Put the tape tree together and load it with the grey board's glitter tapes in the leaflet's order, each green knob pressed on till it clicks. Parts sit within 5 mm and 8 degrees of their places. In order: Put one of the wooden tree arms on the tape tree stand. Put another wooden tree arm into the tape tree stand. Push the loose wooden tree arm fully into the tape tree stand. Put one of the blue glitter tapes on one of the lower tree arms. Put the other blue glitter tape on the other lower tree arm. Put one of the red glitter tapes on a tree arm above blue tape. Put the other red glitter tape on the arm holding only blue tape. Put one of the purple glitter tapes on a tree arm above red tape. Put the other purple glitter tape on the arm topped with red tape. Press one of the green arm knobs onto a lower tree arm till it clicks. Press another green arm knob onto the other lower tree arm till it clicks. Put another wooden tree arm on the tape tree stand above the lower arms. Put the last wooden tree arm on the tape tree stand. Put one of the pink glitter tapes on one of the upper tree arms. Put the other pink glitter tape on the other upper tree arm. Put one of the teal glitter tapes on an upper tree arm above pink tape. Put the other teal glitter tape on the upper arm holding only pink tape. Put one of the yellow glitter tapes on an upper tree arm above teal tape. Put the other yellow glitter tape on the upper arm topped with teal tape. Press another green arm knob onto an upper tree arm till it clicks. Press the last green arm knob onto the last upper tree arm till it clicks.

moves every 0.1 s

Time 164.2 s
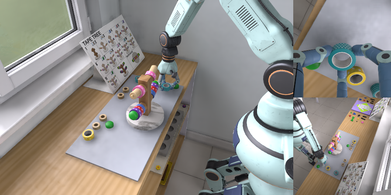C540 R522664475496600492404498528038t500473645i523513645m476513645e554531440

R499478502485496510500
R497476501484496511500
R496474500484495511500
R495473499484495511500
R495474497484496510500
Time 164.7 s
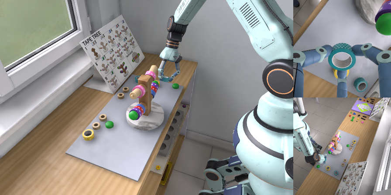C540 R520650474479591464403486522038t500473645i523513645m476514645e562530445

R495474496483496510500
R495475495483496510500
R493476494483496511500
R492476493483496511500
R492477491483496510500
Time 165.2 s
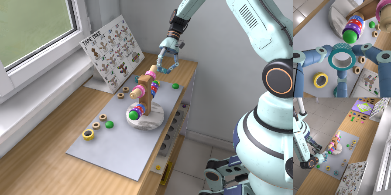C540 R516635470467570437406474521038t500473645i523513645m476514645e564534451

R492478491484496510500
R492479490484496510500
R492480489483496510500
R492484489483496510500
R493487491485496510500
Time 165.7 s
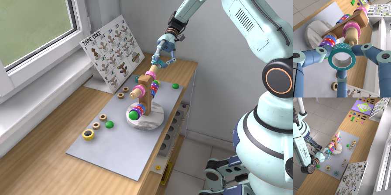C540 R511624464462542418410463523038t500473645i523513645m476514645e564541456

R494491492487496508500
R497496495490497506500
R498499497493499504500
hold
hold
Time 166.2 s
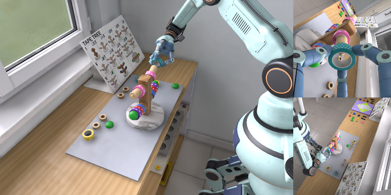C540 R510621462462529412412459525038t500473645i523513645m476514645e562547459

hold
hold
R497502495500499499500
R495504490501498499500
R494505488
R495504488500499500500
